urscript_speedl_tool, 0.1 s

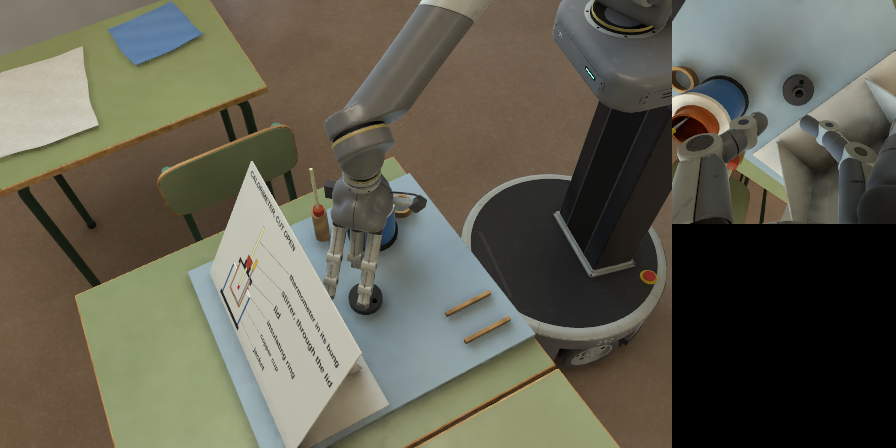R -22 902 615, -1 100 -1, -30 -1 -95, 38, tips 0 -32 176, 30 125 157, 0 30 178, -30 123 158. Base. Camera 1827, -7 80 59, 100 8 0

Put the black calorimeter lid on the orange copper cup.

speedl(in_tool([0.001, 0.089, 0.153, 0.09, 0.04, -0.04]), a=5)
rq_move(191)
set_thumb([0.000, 0.000, 0.000])
set_index([0.000, 0.000, 0.000])
set_middle([0.000, 0.000, 0.000])
set_ring([0.000, 0.000, 0.000])
set_base([0.000, 0.000, 0.00])
